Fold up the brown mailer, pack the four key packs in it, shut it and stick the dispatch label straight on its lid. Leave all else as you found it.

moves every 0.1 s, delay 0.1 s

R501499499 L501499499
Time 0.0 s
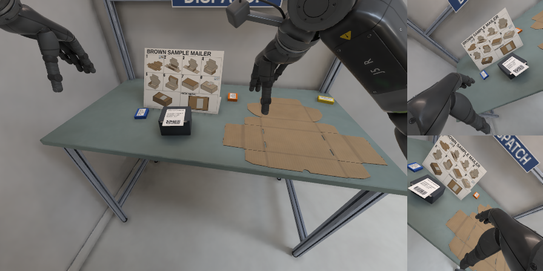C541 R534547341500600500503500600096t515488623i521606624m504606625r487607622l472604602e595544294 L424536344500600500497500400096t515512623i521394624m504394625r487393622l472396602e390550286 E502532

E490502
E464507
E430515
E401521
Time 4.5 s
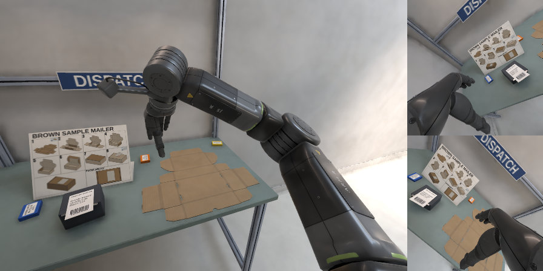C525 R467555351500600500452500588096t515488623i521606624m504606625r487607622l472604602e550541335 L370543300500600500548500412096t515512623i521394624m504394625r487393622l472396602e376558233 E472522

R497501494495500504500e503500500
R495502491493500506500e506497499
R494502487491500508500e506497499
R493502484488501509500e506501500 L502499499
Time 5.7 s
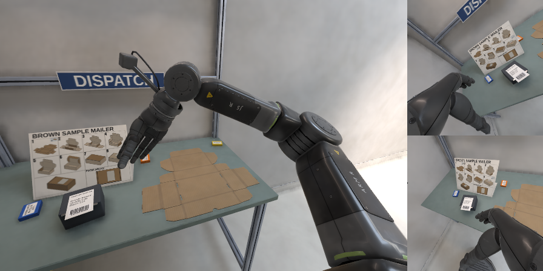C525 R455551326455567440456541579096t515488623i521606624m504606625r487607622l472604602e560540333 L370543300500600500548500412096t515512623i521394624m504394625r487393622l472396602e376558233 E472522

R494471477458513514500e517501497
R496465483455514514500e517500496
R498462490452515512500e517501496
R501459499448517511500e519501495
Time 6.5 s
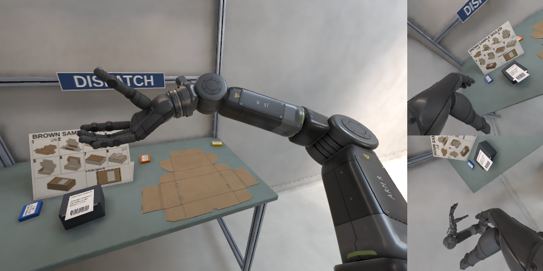C525 R452518324420453462452587494096t515488623i521606624m504606625r487607622l472604602e575540330 L370544300500600500548500412096t515512623i521394624m504394625r487393622l472396602e375558233 E472522

R516479548441518509500e517505494
R520490555441518509500e518504493
R524502557442518509500
R527514558442519508500
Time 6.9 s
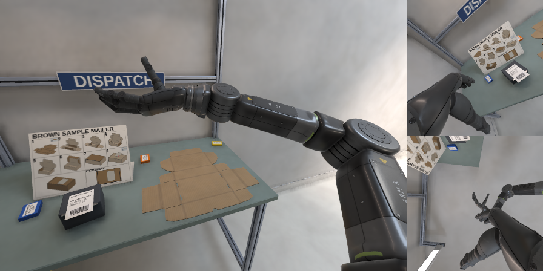C525 R458511348426441533434552445096t515488623i521606624m504606625r487607622l472604602e583542327 L370544300500600500548500412096t515512623i521394624m504394625r487393622l472396602e375558233 E472522

R530527554443519508500
R533536549444520508500
R535546543445521507500e515504492
R536551534448520506500e514507493
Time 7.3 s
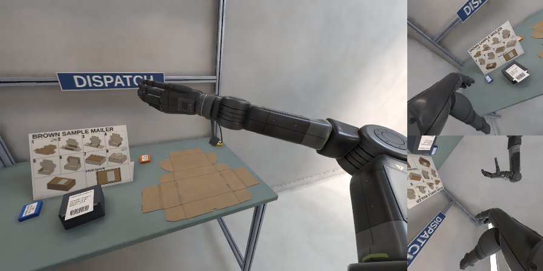C525 R472526373449487585415494448096t515488623i521606624m504606625r487607622l472604602e590543324 L370544300500600500548500412096t515512623i521394624m504394625r487393622l472396602e375558233 E472522

R537557525450520505500e513507493
R537559517452520504500e511504493
R536557509455520504500e510502493
R535556501457520503500
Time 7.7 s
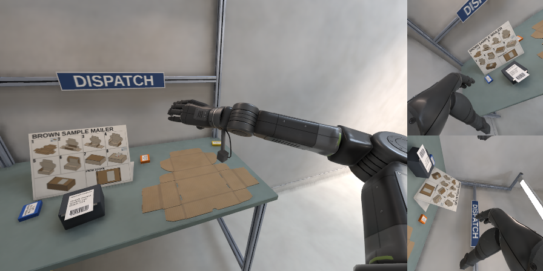C525 R490556384476555580407463498096t515488623i521606624m504606625r487607622l472604602e597546320 L370543300500600500548500412096t515512623i521394624m504394625r487393622l472396602e375558233 E472522

R533551495461519501500
R530547490464518500500
R527540487468516500500e505501496
R525536485470515500500e505501496
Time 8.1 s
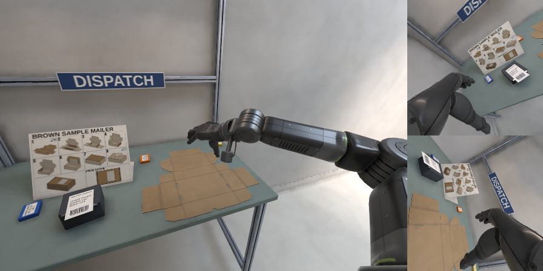C525 R502576380491587549412471536096t515488623i521606624m504606625r487607622l472604602e600548318 L370544300500600500548500412096t515512623i521394624m504394625r487393622l472396602e375558233 E472522

R522529484474513499500e504502497
R519524484478511498500e504501497
R515518485481509499500
R512514487485508499500
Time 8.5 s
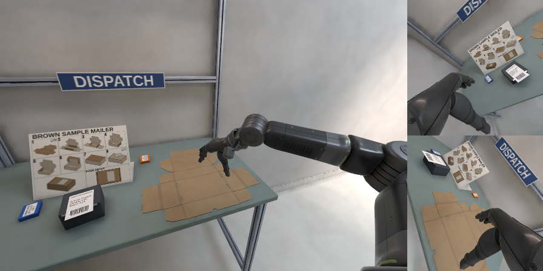C525 R512590372498599512421491561096t515488623i521606624m504606625r487607622l472604602e602549316 L370544300500600500548500412096t515512623i521394624m504394625r487393622l472396602e375558233 E472522

R509510490489506499500
R506506492493504499500
hold
R501500498499500500500
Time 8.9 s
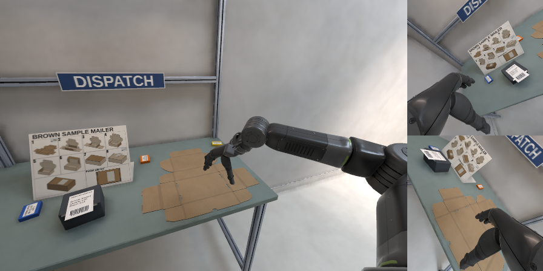C525 R515594369500600501425500566096t515488623i521606624m504606625r487607622l472604602e603550316 L370544300500600500548500412096t515512623i521394624m504394625r487393622l472396602e375558233 E472522

hold
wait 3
R500498498
R500497497
hold
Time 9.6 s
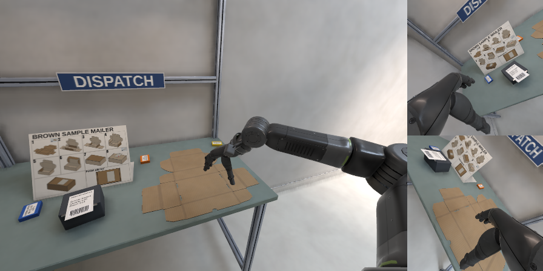C525 R515594369500600500425500566096t515488623i521606624m504606625r487607622l472604602e603550316 L370544300500600500548500412096t515512623i521394624m504394625r487393622l472396602e375558233 E472522

hold
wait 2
Li498500500m500513500r500505501
Li496500500m500539491r500528499l501515506
Li495500500m501556468r501559478l505546502
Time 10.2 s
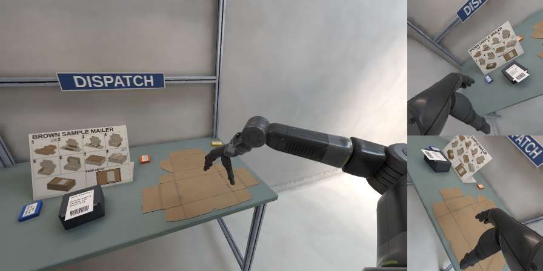C525 R515593368500600500425500566096t515488623i521606624m504606625r487607622l472604602e603550316 L370544300500600500548500412096t515512623i521394624m504397625r487394622l472396602e375558233 E472522

Lm502544454r502557452l507562477
Li498500500m502520462r503531449l505544453
Ll502515461
Lm500501494l500500480
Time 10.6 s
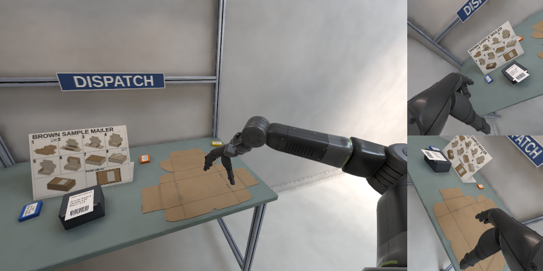C525 R515593368500600500425500566096t515488623i521606624m504606625r487607622l472604602e603550316 L370544300500600500548500412071t515512623i516396624m506456580r490460577l478461580e375558233 E472522

hold
Lm500500499r500500499l501500497
Ri499500500m500487500r500495501
Ri496500500m500461491r500472499l501485506
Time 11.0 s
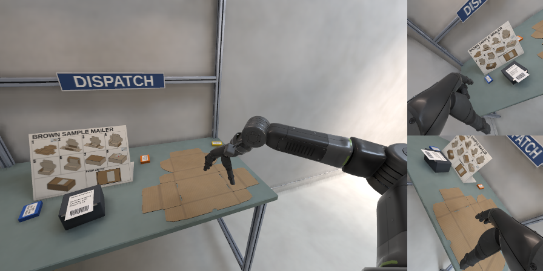C525 R515593368500600500425500566096t515488623i521606624m504606625r487607622l472604602e603550316 L370544300500600500548500412072t515512623i515394624m506456574r490460567l478461560e375558233 E472522

Ri495500500m501444468r501440477l505454502
Ri496500500m502456454r502443452l507438477
Rm502480462r505470449l506455454
Rm501495481r502494473l504484459
